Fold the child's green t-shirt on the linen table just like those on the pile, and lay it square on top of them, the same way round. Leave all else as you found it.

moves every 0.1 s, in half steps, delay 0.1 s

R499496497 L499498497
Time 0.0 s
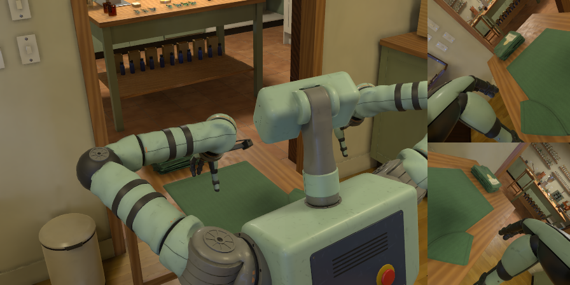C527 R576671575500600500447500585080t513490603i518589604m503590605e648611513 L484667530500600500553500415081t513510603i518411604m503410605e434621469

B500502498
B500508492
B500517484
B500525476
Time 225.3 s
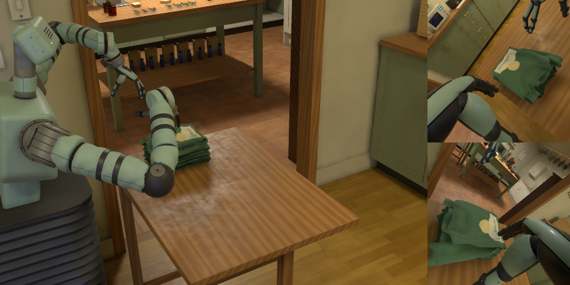C527 R453678627501599511525489596080t513490603i518587605m504589606e451665532 L411663676478597488405475480081t513511603i518411604m503410605e340615725

R499474478489520507500
R497474477490522508500
R496474479490522508500
R496476479490520508500
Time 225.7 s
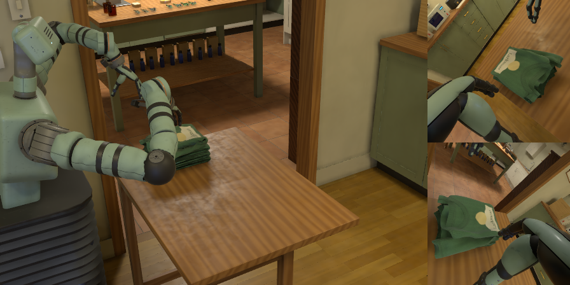C527 R453672621497600502543500590080t513490603i518587605m504589606e453653530 L411663676478597488405475480081t513511603i518411604m503410605e340615725

R495478478490520508500
R495478478490520508500
R496480479491520506500
R495482481491520506500
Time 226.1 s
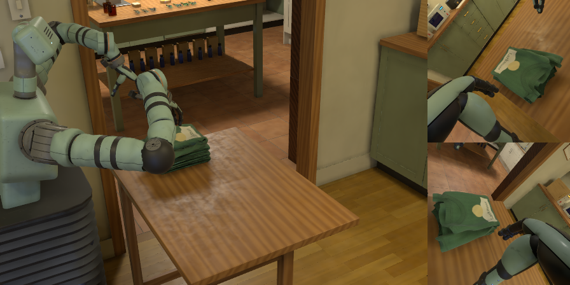C527 R452669617491600496555508583080t513490603i518587605m504589606e453646529 L411663676478597488405475480081t513511603i518411604m503410605e340615725

R494482480491518506500
R493484481491516506500
R494486482493516508500
R495488485494514506500
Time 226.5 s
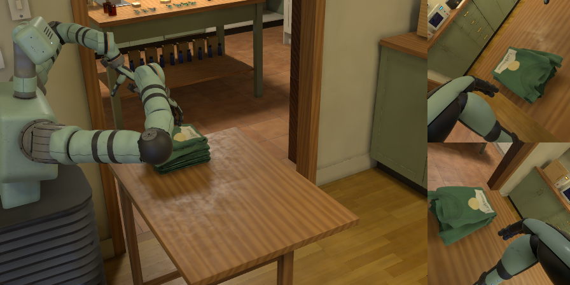C527 R451665612484598491566517573080t513490603i518587605m504589606e452638527 L411663676478597488405475480081t513511603i518411604m503410605e340615725

R494490487493512503500
R494492487495512504500
hold
hold
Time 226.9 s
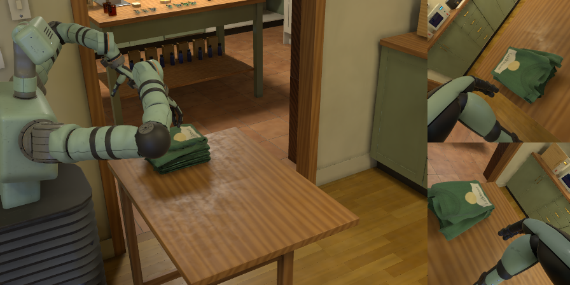C527 R450664610480597490572522566080t513490603i518587605m504589606e451634527 L411663676478597488405475480081t513511603i518411604m503410605e340615725

R498496499
hold
R498496499498500499500
hold
R497498501500500500500
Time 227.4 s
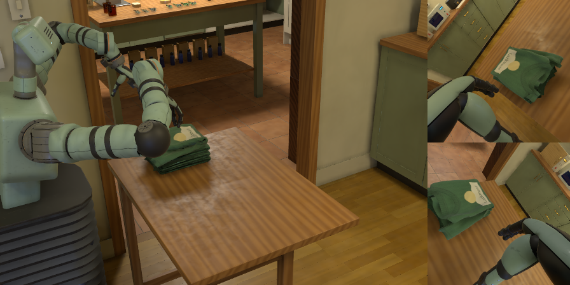C527 R450663609480597489572522565080t513490603i518587605m504589606e451634527 L411663676478597488405475480081t513511603i518411604m503410605e340615725

hold
hold
hold
hold
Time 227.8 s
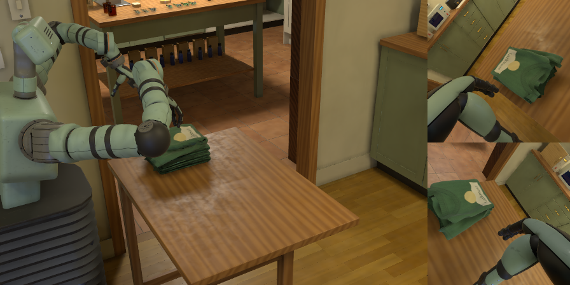C527 R450663610480597489572522565080t513490603i518587605m504589606e451634527 L411663676478597488405475480081t513511603i518411604m503410605e340615725

hold
hold
hold
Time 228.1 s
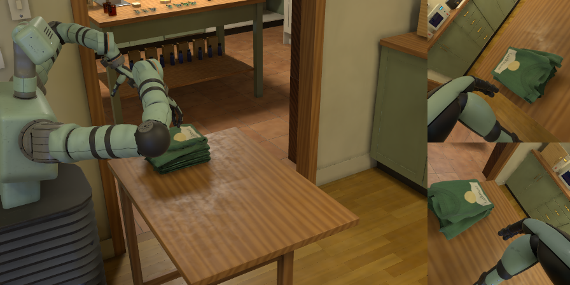C527 R450663610480597489572522565080t513490603i518587605m504589606e451634527 L411663676478597488405475480081t513511603i518411604m503410605e340615725

hold
hold
hold
hold
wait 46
done
